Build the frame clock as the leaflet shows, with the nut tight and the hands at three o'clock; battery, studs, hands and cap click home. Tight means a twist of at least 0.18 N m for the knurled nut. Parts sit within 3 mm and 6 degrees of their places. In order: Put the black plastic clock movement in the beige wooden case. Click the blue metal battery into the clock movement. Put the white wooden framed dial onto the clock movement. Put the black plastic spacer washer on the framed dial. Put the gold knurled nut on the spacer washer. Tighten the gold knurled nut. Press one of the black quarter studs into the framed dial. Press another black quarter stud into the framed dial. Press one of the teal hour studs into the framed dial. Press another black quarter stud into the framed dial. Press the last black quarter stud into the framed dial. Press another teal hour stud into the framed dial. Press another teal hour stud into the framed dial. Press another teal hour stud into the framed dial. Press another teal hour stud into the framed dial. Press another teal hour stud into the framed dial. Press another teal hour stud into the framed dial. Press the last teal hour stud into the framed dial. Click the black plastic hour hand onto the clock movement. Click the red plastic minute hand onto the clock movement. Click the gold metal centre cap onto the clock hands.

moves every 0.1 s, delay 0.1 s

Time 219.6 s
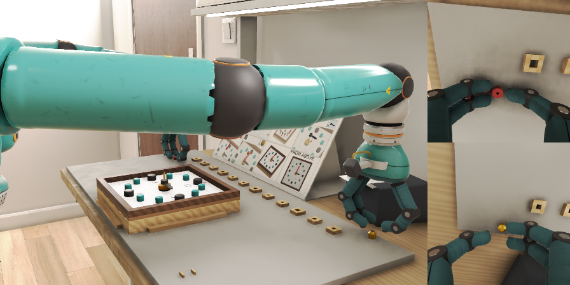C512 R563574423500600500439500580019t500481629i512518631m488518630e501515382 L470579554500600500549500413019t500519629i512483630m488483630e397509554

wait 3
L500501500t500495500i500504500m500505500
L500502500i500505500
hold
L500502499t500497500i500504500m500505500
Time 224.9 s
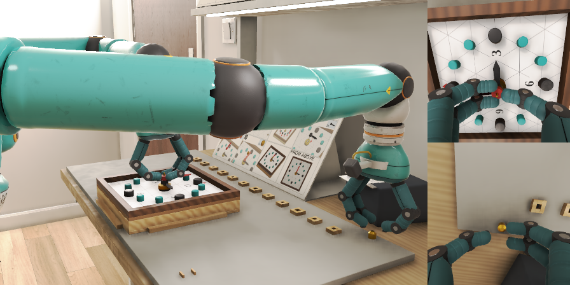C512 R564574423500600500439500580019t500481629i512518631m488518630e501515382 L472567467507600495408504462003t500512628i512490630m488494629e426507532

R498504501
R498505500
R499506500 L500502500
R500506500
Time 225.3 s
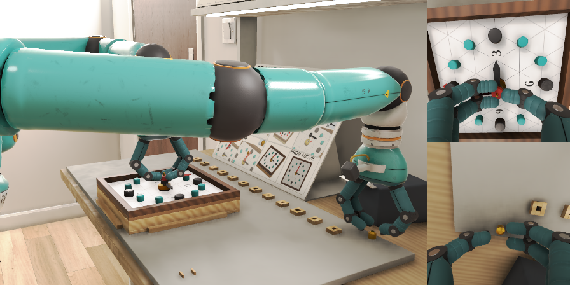C512 R563576423500600500439500580019t500481629i512518631m488518630e501516381 L472567467507600495408504462003t500512628i512490630m488494629e426507532

R500506501
R500506500
R500506500
R501506500
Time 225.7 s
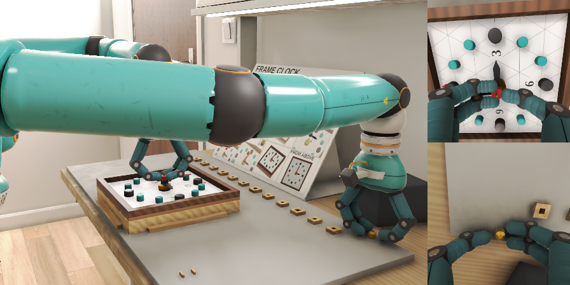C512 R563579423500600500439500580019t500481629i512518631m488518630e501517381 L472567467507600495408504462003t500512628i512490630m488494629e426507532

R501506500
R500500500 L500500500
Rt500500501
hold
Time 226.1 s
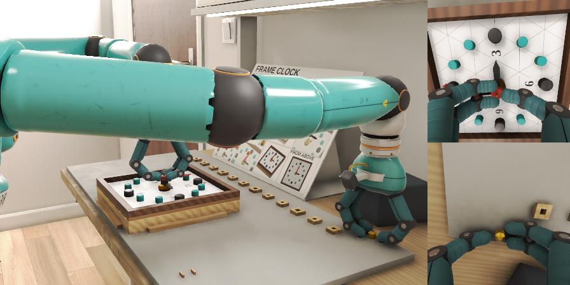C512 R563579423500600500439500579019t500481629i512517631m488518630e501518382 L472567467507600495408504462003t500512628i512490630m488494629e426507532

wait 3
R501501499t500502500i500498500m500499500 Lm500502500
R501502499t500505500i500495500m500496501 Lt500498499i500502499m500501500
R500502500 L500500500t500501500i500499500m500499500
Rt500504500i500495500m500495500 Lt500502500i500498500m500498500
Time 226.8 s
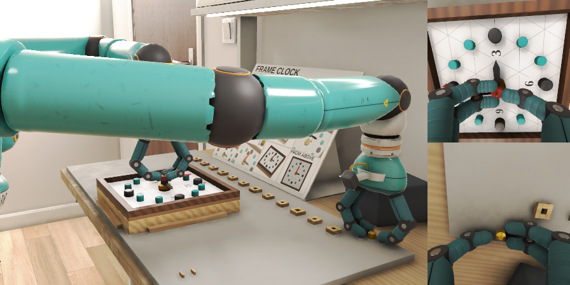C512 R563579423500600500439500580016t500483629i512516631m488517630e501517382 L472567467507600495408504462003t500512628i512490630m488494629e426507532

Rt500503500i500495500m500495500 L501498500501500502500t500503500i500497500m500497500
Rt500503500i500495500m500495500 L501494500503500504500t500504500i500496500m500496500
Rt500503500i500495500m500495500 L501486500504500504500t500507500i500493500m500489500
Rt500501500i500500501m500495500 L499480503503498504500t500505501m500489501
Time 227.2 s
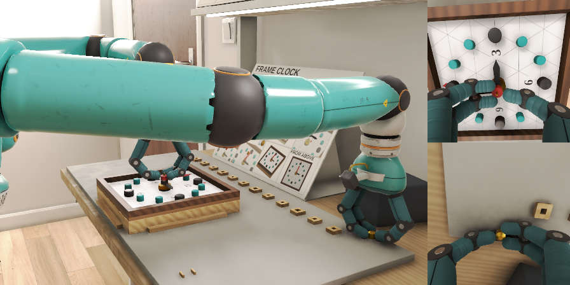C512 R563579423500600500439500580006t500487629i512510630m488511630e501518382 L472565467504600497408502462009t500515628i512487630m488491629e428506531

Rt500498500i500501500m500495500 L494482514502492503500m500492501
R500501500t500500499i500499500m500500499 L489488528501485501500
R500497500t500502499i500497499m500500499 L483491542500477500500
R499490500t500505498i500496499m500499499 L479491552500471500500
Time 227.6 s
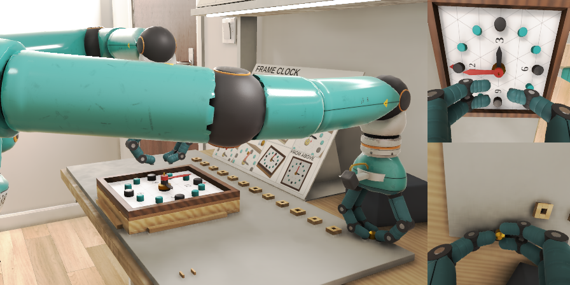C512 R563579423500600500439500580004t500487629i512510630m488507631e501517382 L470559471500600500411500454021t500520629i512481630m488481630e425501534

R497478501499500499500i500496498m500498499 L476491556500469501500
R492470504t500504498m500497499 L475490556500469501500e451489531
R478463511500500500500 L476490556500468500500e449486526
R463463517 L477491556501469500500
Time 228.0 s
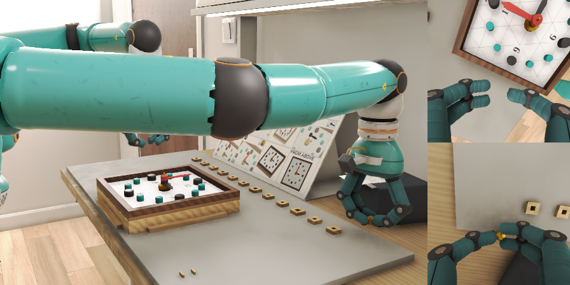C512 R561571424501600499439501580002t500489629i512508630m488508630e502514379 L460554497500600500443500418022t500520629i512481630m488481630e405498549

R452472522t500504498i500496498 L478491551501472501500
R445488525m500497498 L481493544500476501500
R443497526e500501493 L488495529500484501500
R442500527t500504498m500496498e500501499 L494498515500491501500
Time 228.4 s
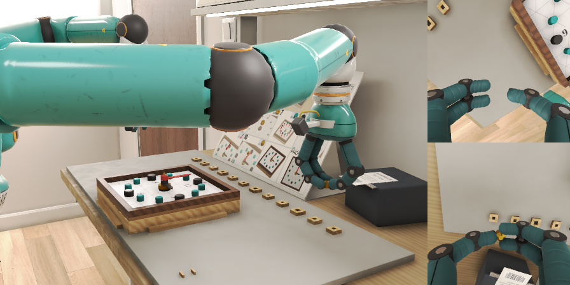C512 R542560433501600499439501579001t500489629i512508630m488508630e502511371 L450550519501600500481500402022t500520629i512481630m488481630e385494556

R442501527i500496498 L499499505
R442501527
R443501526
R443500526
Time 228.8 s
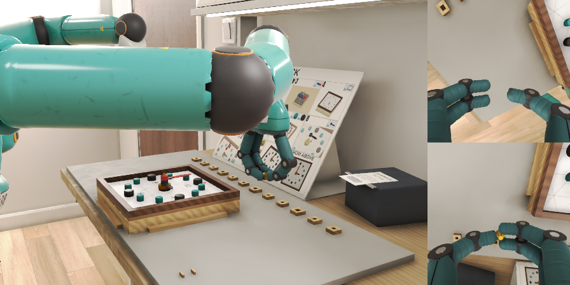C512 R518560445501600499439501580001t500489629i512508630m488507630e502512373 L449550523500600499489499401022t500520629i512481630m488481630e382494557

R443500527
R443500527e498502528
R444500526
R447501524
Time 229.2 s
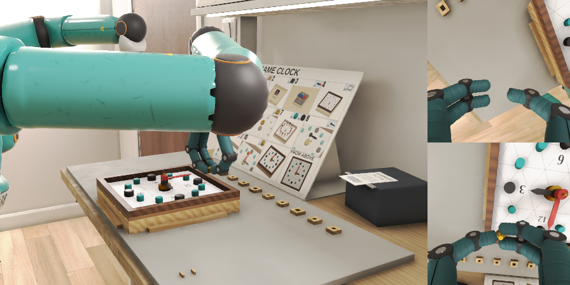C512 R493560456501600499439501580001t500489629i512508630m488507630e501514384 L449550523500600500489500401022t500520629i512481630m488481630e382494557

R457504520
R469506514501500501500
R484505507
R495502502
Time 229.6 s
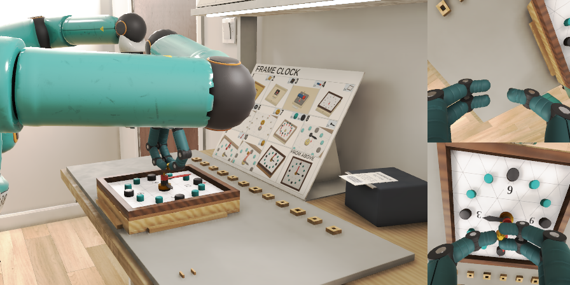C512 R475561465501600500439501580001t500489629i512508630m488507630e499515396 L449550523500600500489500401022t500520629i512481630m488481630e382494557

hold
hold
hold
R500502501501500501500
R499504501
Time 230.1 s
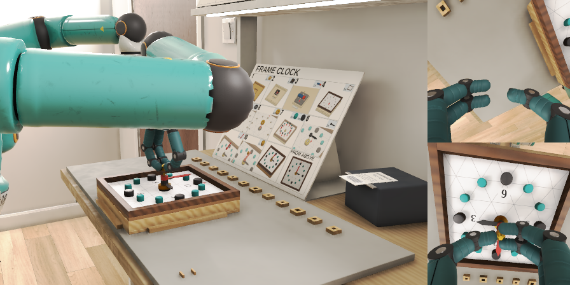C512 R473562466500600500439500580001t500489629i512508630m488507630e498516397 L449550523500600500489500401022t500520629i512481630m488481630e382494557

R499505501501501501500
R499505500
R500505500
R500504500
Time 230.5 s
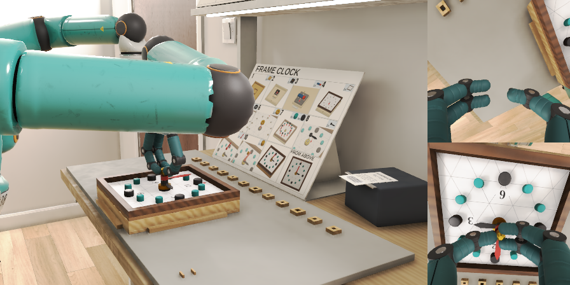C512 R473564466499600501440498580001t500489629i512508630m488507630e498518396 L449550523500600500489500401022t500520629i512481630m488481630e382494557

R500503500
R500502500
R500500500
hold
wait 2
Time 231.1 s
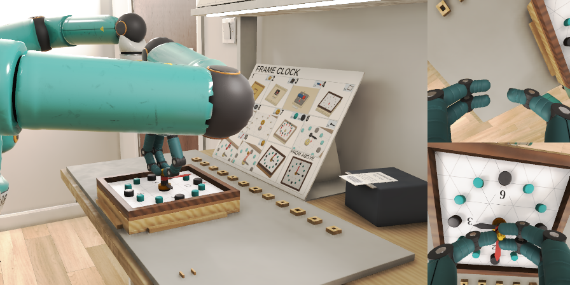C512 R473564466499600501440498580001t500489629i512508630m488507630e498518396 L449550523500600500489500401022t500520629i512481630m488481630e382494557

hold
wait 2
Rt500502499i500498499m500499499
R500500500t500497500i500504500m500505500
Rt500493501i500508501m500509501
